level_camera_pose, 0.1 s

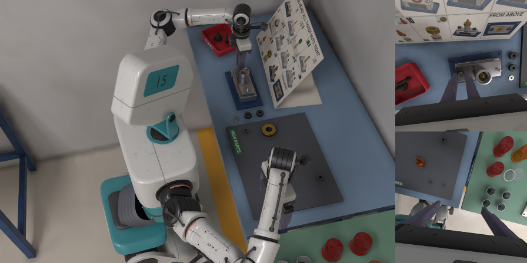R 173 1252 631, 0 100 0, 32 0 -95, 128. L 114 1351 1319, 0 100 0, 20 0 -98, 22. Base. Camera 1425, -4 81 59, 100 4 0
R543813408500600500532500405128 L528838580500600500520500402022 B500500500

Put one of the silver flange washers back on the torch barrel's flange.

L528839580500600500520500402014
